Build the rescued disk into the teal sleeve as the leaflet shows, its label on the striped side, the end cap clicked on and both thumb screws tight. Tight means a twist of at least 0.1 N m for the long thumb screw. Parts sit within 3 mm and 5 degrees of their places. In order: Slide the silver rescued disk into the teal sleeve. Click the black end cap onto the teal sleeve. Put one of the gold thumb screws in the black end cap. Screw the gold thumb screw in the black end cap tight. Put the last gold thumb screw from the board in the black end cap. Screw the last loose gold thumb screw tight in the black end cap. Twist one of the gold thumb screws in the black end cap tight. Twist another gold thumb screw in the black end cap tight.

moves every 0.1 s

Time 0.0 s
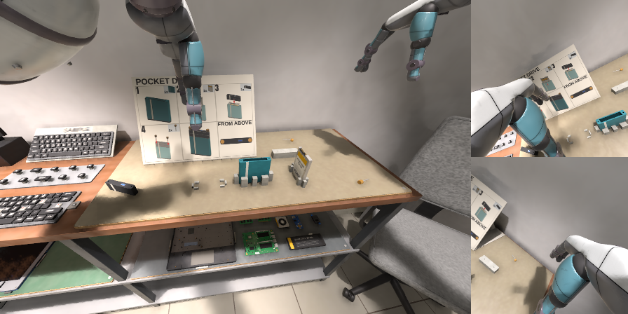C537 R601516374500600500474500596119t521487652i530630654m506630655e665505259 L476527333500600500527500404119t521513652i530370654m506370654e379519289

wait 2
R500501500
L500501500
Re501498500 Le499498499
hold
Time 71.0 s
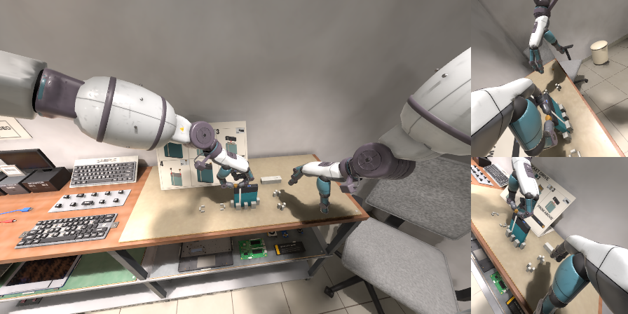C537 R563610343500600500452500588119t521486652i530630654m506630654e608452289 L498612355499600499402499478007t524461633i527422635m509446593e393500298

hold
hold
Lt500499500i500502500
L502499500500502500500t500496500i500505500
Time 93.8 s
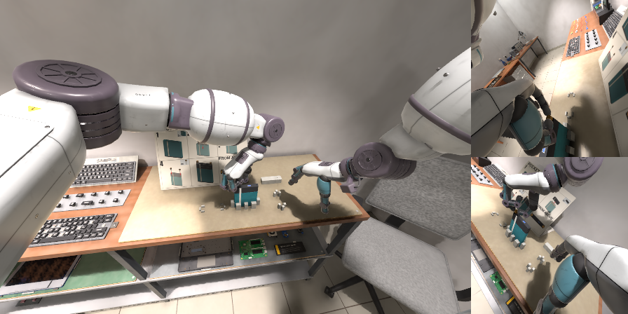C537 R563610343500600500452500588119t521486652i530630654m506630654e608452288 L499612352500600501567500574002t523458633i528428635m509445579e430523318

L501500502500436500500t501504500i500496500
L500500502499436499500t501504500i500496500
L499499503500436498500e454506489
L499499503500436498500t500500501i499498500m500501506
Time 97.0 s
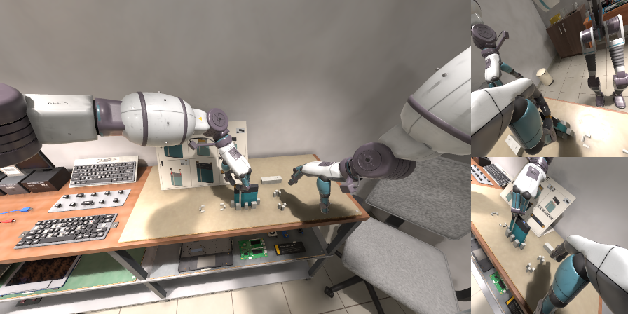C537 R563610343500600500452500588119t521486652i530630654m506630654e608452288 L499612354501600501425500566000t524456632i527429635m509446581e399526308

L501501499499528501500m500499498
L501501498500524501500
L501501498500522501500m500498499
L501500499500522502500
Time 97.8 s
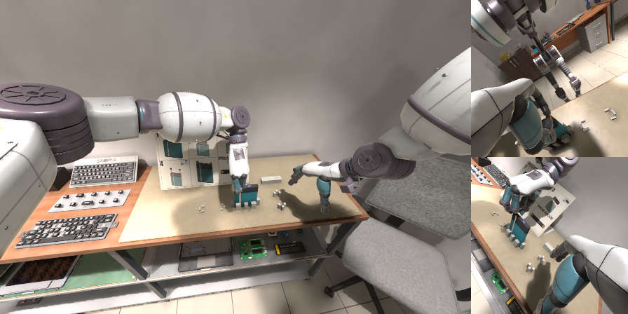C537 R563610343500600500452500588119t521486652i530630654m506630654e608452288 L500612353501600500482500598000t524456632i527429635m509444579e415529315

L500500499500522501500
L500500499500521501500
L500500499500521501500
L500500499501522501500
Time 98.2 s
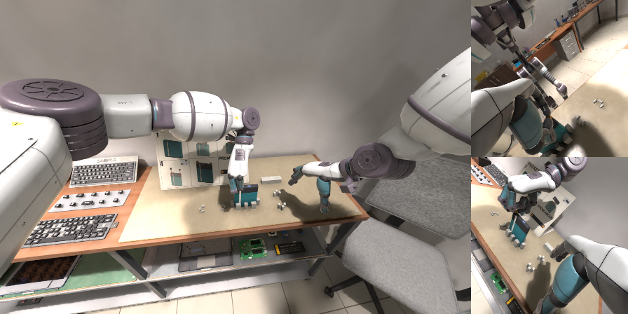C537 R563610343500600500452500588119t521486652i530630654m506630654e608452288 L499612353501600500512500599000t524456632i527429635m509444579e422528317

L500500499501522501500
L500500499500522501500
L500500499500521501500
L499500499500521500500
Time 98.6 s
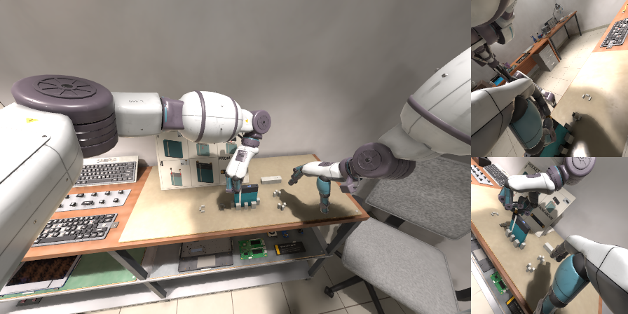C537 R563610343500600500452500588119t521486652i530630654m506630654e608452288 L499612352500600500541500591000t524456632i527429635m509444579e427527318

L499500500501521500500
L499500500501522501500e510491501
L499500499500522501500
L499500499500521501500
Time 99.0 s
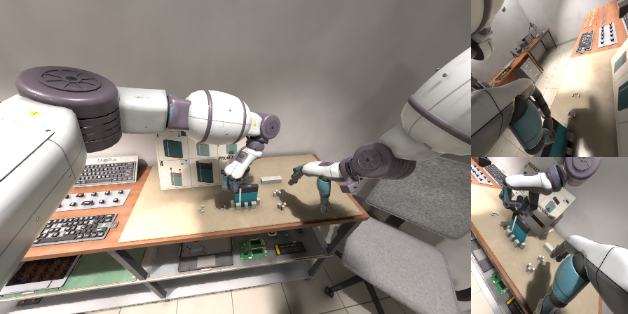C537 R563610343500600500452500588119t521486652i530630654m506630654e608452288 L499612352500600500567500574000t524456632i527429635m509444579e430524318

L499500499500521500500
L499500500501522500500
L499500500500520500500
L499500500500515500500
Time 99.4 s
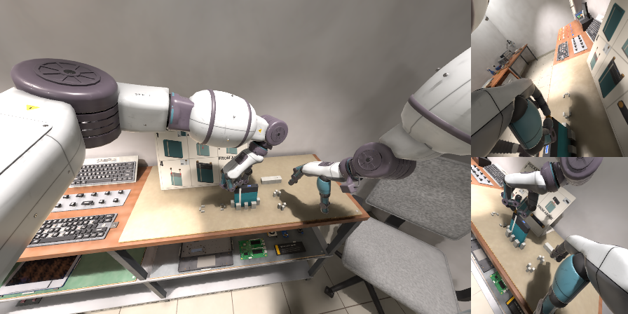C537 R563610343500600500452500588119t521486652i530630654m506630654e608452288 L499612352500600500586500551000t524456632i527429635m509444579e431522318

L500500500500510500500
hold
hold
hold
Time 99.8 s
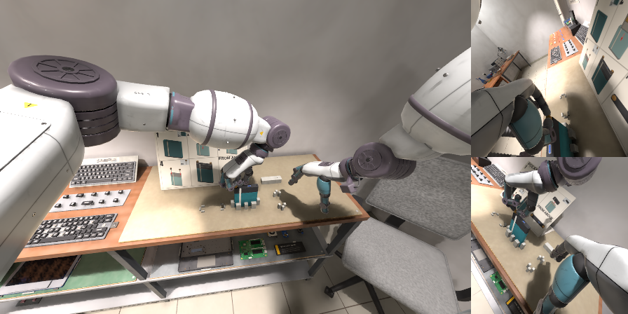C537 R563610343500600500452500588119t521486652i530630654m506630654e608452288 L499612352500600500590500543000t524456632i527429635m509444579e431521318

L500500500501489500500t501494497i501507496
L500500500501476500500t500499500i500501500e500505501
L501500501500461500500t500501500i500499500
L501500501499450500500
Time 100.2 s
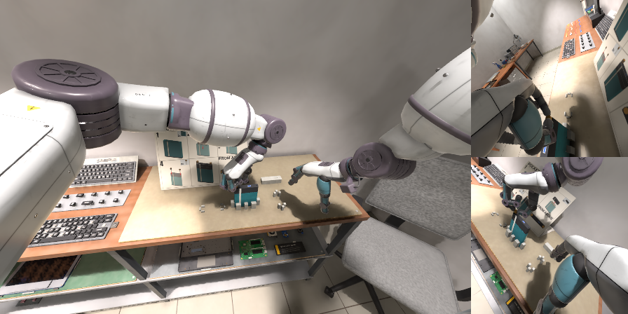C537 R563610343500600500452500588119t521486652i530630654m506630654e608452288 L499612352500600501573499568001t524457633i527428636m509444579e431523318

L501501502499444499500t500501499i500499499
L501500502500442499500e471512495
L500500502500442499500t501504500i500496500
L500499502500442499500t501504500i499496500
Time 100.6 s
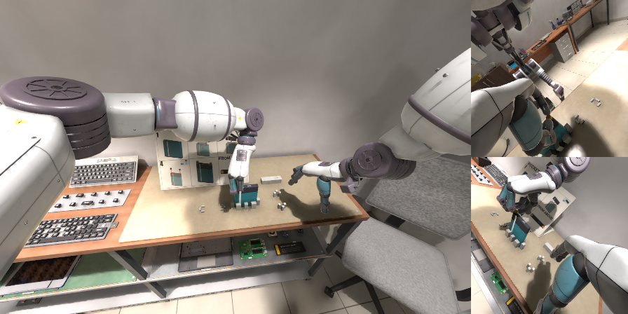C537 R563610343500600500452500588119t521486652i530630654m506630654e608452288 L500612353499600501503499600004t524459632i527426635m509444579e421528317

L500500502499442498500m500501502e452502485
L499500502500444498500t500500501m500501507
L498500502500453498500t500500501m500502509
L499499501500466497500m500501509
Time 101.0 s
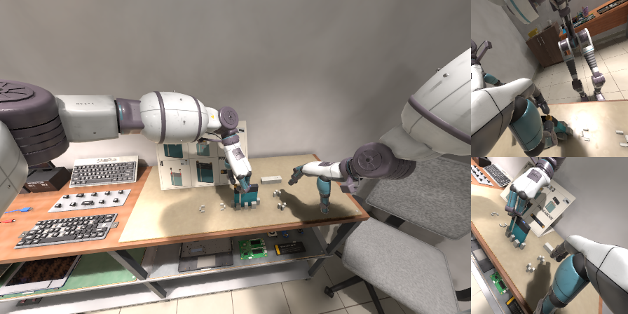C537 R563610343500600500452500588119t521486652i530630654m506630654e609452288 L500612354498600500434498575007t524461633i526423635m509446586e404527311

L500499500500481497500m500500506
Lm500499504
L501500500
hold
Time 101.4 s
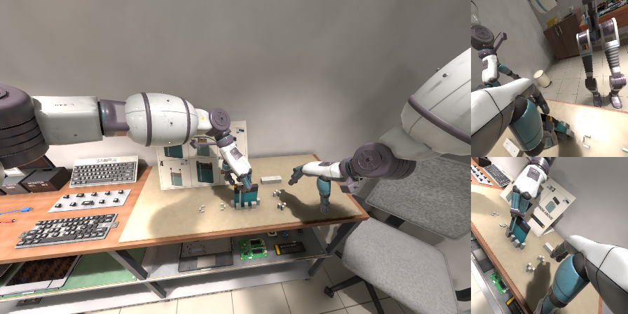C537 R563610343500600500452500588119t521486652i530630654m506630654e608452288 L500612354500600500423500563007t524462633i526423635m509445592e399527308

L500500501500500500500m500500501
Lt500496500i500503500
Lt500495500i501504500
Li501504500
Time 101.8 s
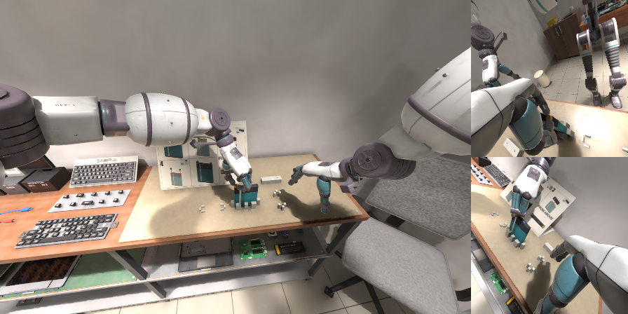C537 R563610343500600500452500588119t521486652i530630654m506630654e608452288 L500612354500600500423500563003t524459633i527425635m509445593e399527308

Lt500501500i501504500
Li500504500
Lt500499499i500501499
Lt501493497i501504497m500500496
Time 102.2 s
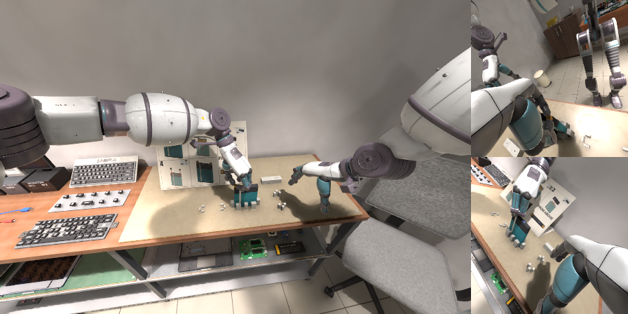C537 R563610343500600500452500588119t521486652i530630654m506630654e608452288 L500612354500600500423500563002t524459633i527428635m509445593e399527308

hold
L500500500500502500500t501494498i501505498m500500496
L500499499500507500500m500500496
L500499499500512500500t500494498m500500496
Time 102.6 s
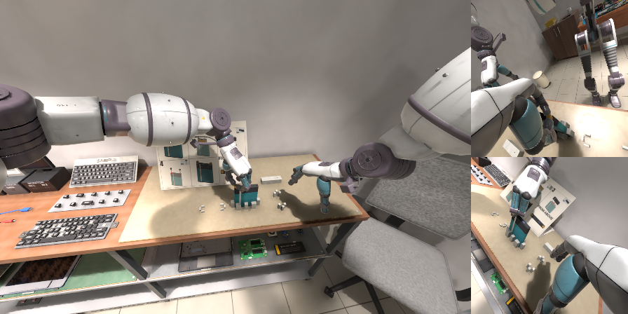C537 R563610343500600500452500588119t521486652i530630654m506630654e608452288 L500612354500600500425500566000t525457632i528428635m509445588e400527309

L501500499500517500500i500506498m500500496
L501500499500520500500t501493497i501507497m500500496
L500500500500521501500m500500496
L500500499500521501500t501491496i501508496m500500496
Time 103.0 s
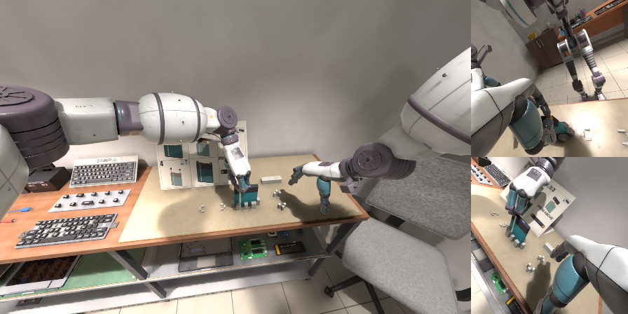C537 R563610343500600500452500588119t521486652i530630654m506630654e608452288 L500612354500600501445500583000t524456633i527429635m509445582e406529312

L500500499500521501500i501509496
L500500499500521501500m500499498e520498507
L500500500500521501500t502490496i502510495
L500500499500521501500t502489496
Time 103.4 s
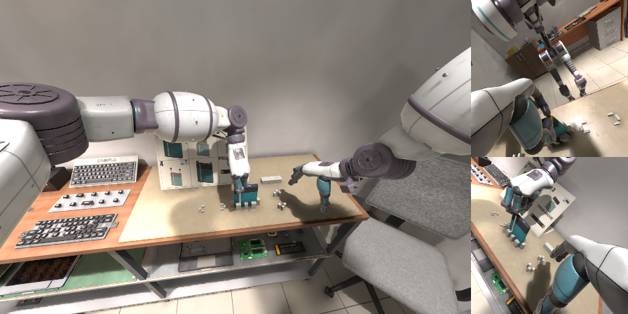C537 R563610343500600500452500588119t521486652i530630654m506630654e608452288 L500612353500600501471499596000t524456633i527429635m509444579e413529315

L500501499500521501500t502489495i502511494
L500501499500521501500t502488495i502512494
L500500499500520501500t502487494
L500500499500520500500i502513493
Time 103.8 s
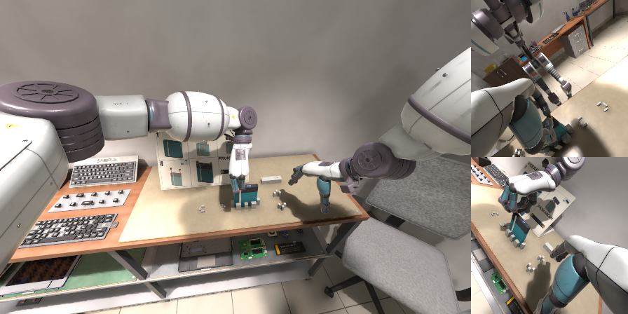C537 R563610343500600500452500588119t521486652i530630654m506630654e608452288 L500612353500600500500500600000t524456633i527429635m509444579e420529317

L499501499500521500500
L499501499500521501500
L499500499500521501500e515493503
L499501500500521501500
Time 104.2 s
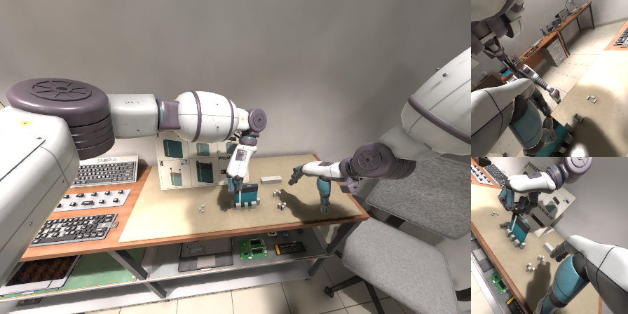C537 R563610343500600500452500588119t521486652i530630654m506630654e608452288 L499612353500600500529500596000t524455633i527429635m509444579e425528318

L499501500500521500500
L499500500501520500500
L499500499501520500500
L499500499500521501500
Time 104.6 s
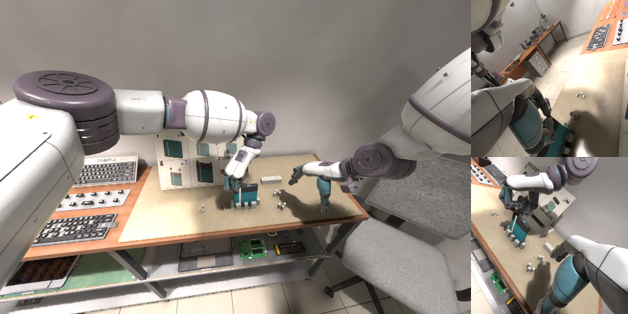C537 R563609343500600500452500588119t521486652i530630654m506630654e608452288 L499612352501600501555499583000t524456633i527429635m509444579e428525318

L499500500500521501500
L500500500500521501500
L499500500500521500500
L499500500500518500500
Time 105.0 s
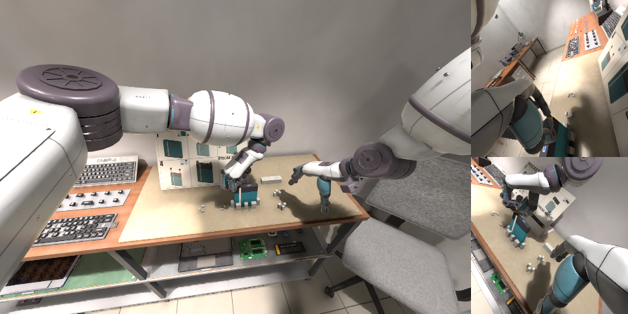C537 R563609343500600500452500588119t521486652i530630654m506630654e608452288 L499612352500600500578500563000t525456633i527429635m509444579e431524318

L499501500501514500500
L499501500501509500500
L500500500500505500500
L500500500500500500500
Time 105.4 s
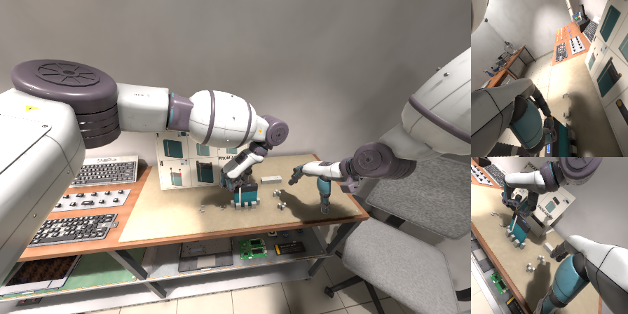C537 R563609343500600500452500588119t521486652i530630654m506630654e608452288 L499612352500600500586500551000t526456633i527429635m509444579e431522318

hold
hold
hold
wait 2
Ri499500500m500498500
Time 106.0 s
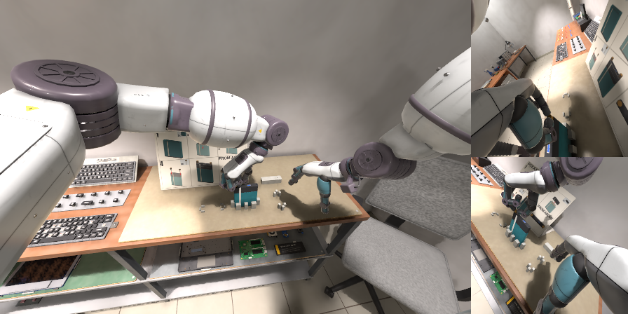C537 R563609343500600500452500588119t521486652i530630654m506630654e608452288 L499612352500600501585499552000t525456633i527429635m509444579e431522318

Ri497500500m500476498
Ri494500500m500447482
Ri493500499m502435454
Rm503454449
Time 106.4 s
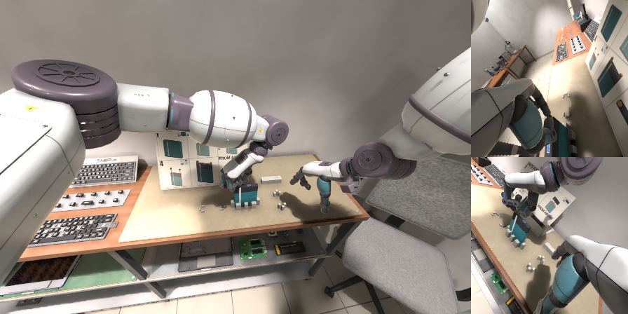C537 R563609343500600500452500588089t521486652i523627654m507564621e608452288 L499612352500600501585499552000t525456633i527429635m509444579e431522318

Rm502481465
hold
Rm500498492
Rm500499494 Lt500488495i503513493
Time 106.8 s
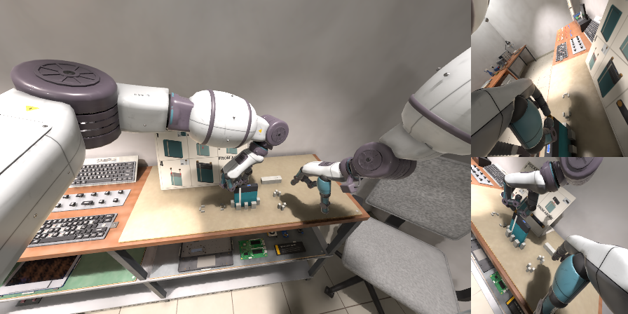C537 R563609343500600500452500588083t521486652i522626654m508554595e608452288 L499612352500600501585499552000t525456633i527429635m509444579e431522318

Rm500500496 Lt500494498i501506497
Lt500501500i500501500
Li499500500
Li500499500
Lt500500499
Lt500501499i500498499
Lt500505499i499494499m500500501
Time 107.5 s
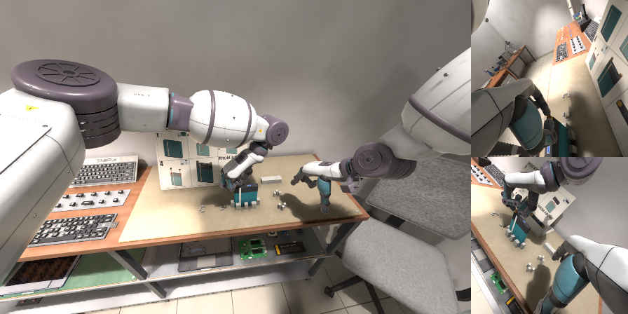C537 R563609343500600500452500588083t521486652i522626654m508555593e608452288 L499612352500600501585499552002t525458633i527427635m509444579e431522318

Lt500509500i499490499m500501506
Lt499509500i499493500m500500507
Lt499503501m500500507
Lm500500507
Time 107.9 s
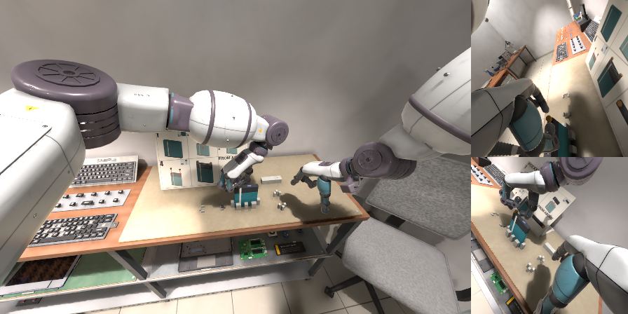C537 R563609343500600500452500588083t521486652i522626654m508555593e608452288 L499612352500600501585499552015t525467633i526418635m509445586e431522318

Ri500499500 Lm500501506
R504500501t500503501i500496501 L500497500m500501504
R510500503500501500500t500507501i500494500 L500492500e502487498
R522500507500503500500t500510501i499494499 L500484500m500500501e504476496
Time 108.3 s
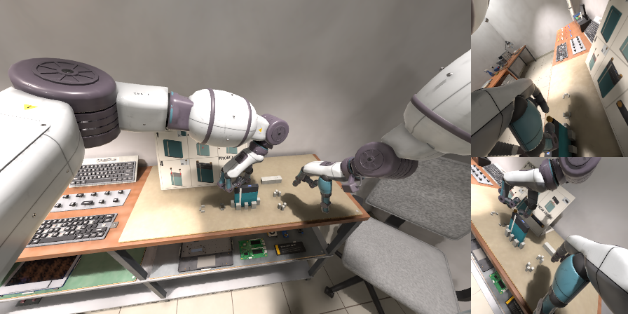C537 R564609344500600500452500588077t522490653i522619656m508555593e610452287 L499610352500600501585499552013t524466633i526418635m509446592e431520318

R536500511500505500500t500510501i500493499 L500478500500501500500e504472495
R550502514500506500500t500510500i500492499 L500478502500506500500e502477495
R559506517500507500500t500510500i500491500 L500483504500512500500
R557515518500507500500t500510499i500490495 L498489509500521500500
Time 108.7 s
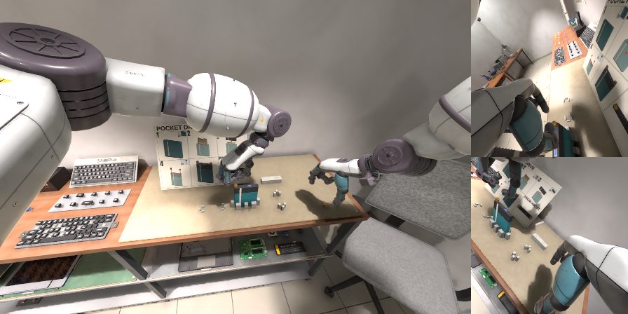C537 R579610348500600500458500591060t522502654i522610655m508555593e623457280 L498604353501600501588499548013t524466633i526418635m509446593e432511316

R549527515500507500500t500509499i501490490 L496496513500529501500
R535535511500505499500t500509493i502491485e521530512 L495500516500535501500
R520537507t501511486i502492486 L495500517500538500500
R509532503500501499500t502510483i502491491 L494500516500540500500
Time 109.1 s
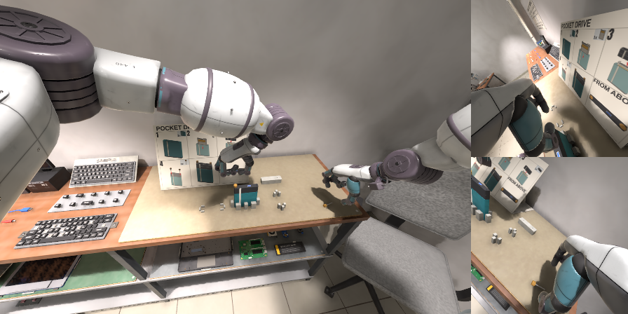C537 R598623354499600499466501594036t522517646i524594639m508555593e634469282 L497602359500600499600500501013t524466633i526418635m509446593e429508315

R503522500501501499500t502506487i502491496 L493499516501540500500e481484491
R500511499t501506493i501491499 L494500515501540500500e472492491
R499504499t500508498i500495500 L494499515501540499500e467496490
Rt500510499i500497500 L494503515501540499500e466500490
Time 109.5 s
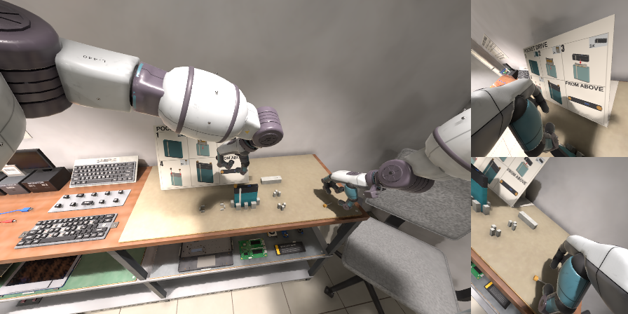C537 R599629354500600500466500594022t524527633i526583635m508555593e634474287 L495602365500600499585500448013t524466633i526418635m509446593e420505312

Rt500506500i500500501 L494504517501540499500
Rt500501499i501493498m500500499 L495507517501540499500
Rt500497500i500499500m500500501 L495511516501540499500
Rt500501500m500500501 L494515516501540499500
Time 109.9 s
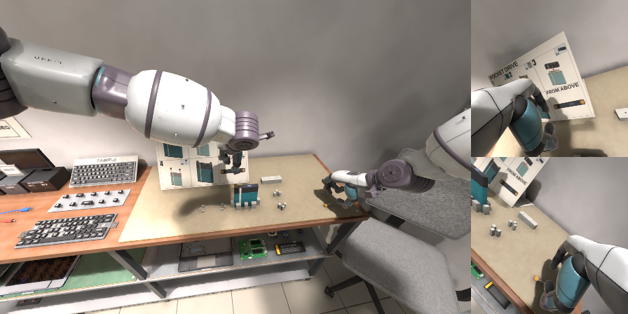C537 R599629354500600500466500594014t524532633i526579634m508555592e634473287 L493603371499600499551500414013t524466633i526418635m509446593e407505307

Rt500502500i500499500m501500500 L494516516501540498500e463511487
Rt501509497i501492496m500500496 L494515516500537498500e466513487
Rt500502500i500501500m500500499 L494513514500534498500e472513489
Rm500500501 L495510511501526498500e480511492
